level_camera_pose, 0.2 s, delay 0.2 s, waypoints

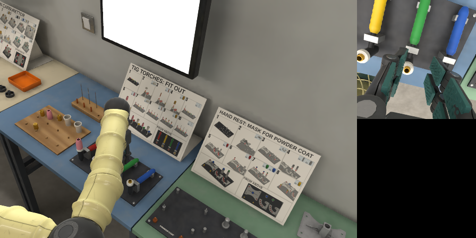R -138 886 793, 0 100 -1, 81 -1 -58, 38. Base. Camera 1026, 6 64 76, 100 -10 0
R466722448500600499581499442038 B500500500

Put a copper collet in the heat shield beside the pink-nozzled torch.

R456722468500600500582500442032
